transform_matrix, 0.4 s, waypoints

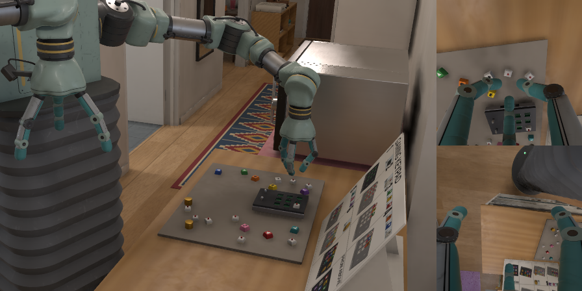R 353 -144 320, 0 0 -100, 0 100 0, 142, tips 0 -82 147, 71 41 147, -71 41 147. L 421 535 65, 0 0 -100, 68 73 0, 29, tips 0 22 147, 19 -11 147, -19 -11 147. Base. Camera 1136 -648 690, -59 71 -38, 76 65 4
right matrix: -1.000 0.000 -0.002 0.353 0.000 1.000 -0.002 -0.144 0.002 -0.002 -1.000 0.320; gripper: 0.142; thumb: 0.000 -0.082 0.147; index: 0.071 0.041 0.147; middle: -0.071 0.041 0.147
left matrix: -0.731 0.682 0.002 0.421 0.682 0.731 -0.004 0.535 -0.004 -0.001 -1.000 0.065; gripper: 0.029; thumb: 0.000 0.022 0.147; index: 0.019 -0.011 0.147; middle: -0.019 -0.011 0.147
base: 0.000 0.000 0.000

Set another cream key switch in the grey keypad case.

right matrix: -1.000 0.000 -0.002 0.353 0.000 1.000 -0.002 -0.144 0.002 -0.002 -1.000 0.319
left matrix: -0.743 0.669 -0.003 0.414 0.669 0.743 0.003 0.545 0.004 0.000 -1.000 0.044; middle: -0.020 -0.011 0.147
